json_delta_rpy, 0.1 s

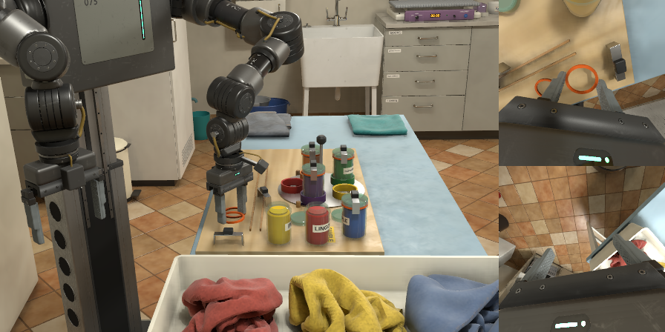R 500 -397 1067, 0 0 -100, 0 100 0, 110. L 454 42 907, 0 0 -100, 1 -100 0, 59. Base. Camera 1371 -865 1522, -64 68 -36, 74 68 -4

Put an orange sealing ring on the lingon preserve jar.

{"left": {"position": {"x": 12.0, "y": 5.5, "z": 19.7}, "rotation": {"roll": -0.1, "pitch": -0.2, "yaw": 0.0}, "grip": 0.46}}
